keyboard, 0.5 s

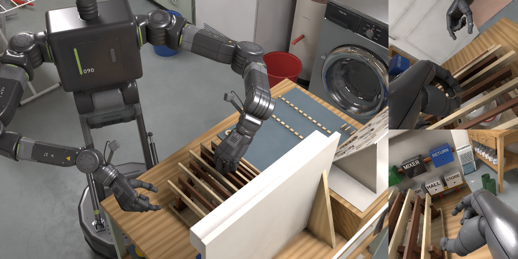R -140 1098 766, 80 57 18, 22 0 -98, 30, tips 15 16 124, 15 78 126, 7 44 74, -10 40 66, -21 39 60. L 71 1050 845, 0 100 0, 75 0 66, 5, tips 15 -37 124, 24 -58 125, 7 -56 125, -10 -40 66, -21 -39 60. Base. Camera 2107, -2 72 69, 100 2 0

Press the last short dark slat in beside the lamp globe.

L> a1 f12 x5 thumb 0 -5 0 index 0 4 0 middle 0 4 0
